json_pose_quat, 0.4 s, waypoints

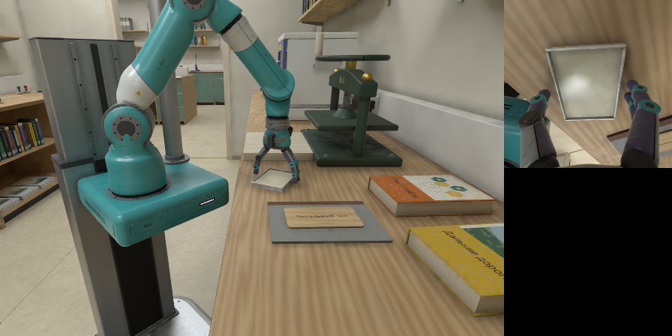R 238 302 23, 0 0 -100, 95 32 0, 103, tips 0 -60 122, 10 58 124, -10 58 124. Camera 727 -253 317, -68 65 -35, 69 72 -1
{"arm": {"position": [0.238, 0.302, 0.023], "rotation": [0.002, -0.584, -0.812, 0.002], "gripper": 0.103, "thumb": [0.000, -0.060, 0.122], "index": [0.010, 0.058, 0.124], "middle": [-0.010, 0.058, 0.124]}}

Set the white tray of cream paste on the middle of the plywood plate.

{"arm": {"position": [0.238, 0.302, 0.014], "rotation": [0.000, -0.588, -0.809, -0.002]}}
